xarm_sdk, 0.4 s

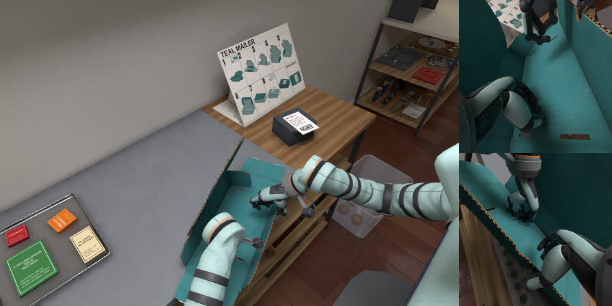R 442 -83 892, 0 1 -100, 89 47 1, 25, tips 14 14 90, 13 66 91, 5 36 62. L 485 40 849, -1 1 -100, -80 60 1, 2, tips 15 -29 89, 15 -51 89, 5 -36 58. Base. Camera 170 332 1575, 52 -51 -68, -70 -72 0
right.set_servo_cartesian([442.2, -83.4, 891.8, 179.6, -0.2, 117.7])
right.set_gripper_position(264)
right.move_thumb(14.1, 13.5, 89.7)
right.move_index(13.2, 65.9, 91.2)
right.move_middle(5.1, 36.5, 62.4)
left.set_servo_cartesian([484.7, 40.1, 848.6, 179.2, -0.2, -127.1])
left.set_gripper_position(26)
left.move_thumb(14.6, -28.8, 89.0)
left.move_index(15.2, -51.4, 89.4)
left.move_middle(5.5, -36.4, 57.8)
base.move(0.0, 0.0, 0.0)

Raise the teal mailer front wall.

right.set_servo_cartesian([448.5, -83.0, 886.2, 179.8, -0.3, 117.6])
right.set_gripper_position(259)
right.move_thumb(17.0, 13.1, 88.8)
right.move_index(13.0, 65.9, 91.1)
right.move_middle(5.1, 36.5, 62.8)
left.set_servo_cartesian([482.9, 40.9, 841.1, 178.8, -0.1, -127.2])
left.set_gripper_position(43)
left.move_thumb(14.8, -27.0, 90.0)
left.move_index(15.2, -52.2, 91.6)
left.move_middle(5.5, -36.4, 59.8)
base.move(-0.2, 0.0, 0.0)
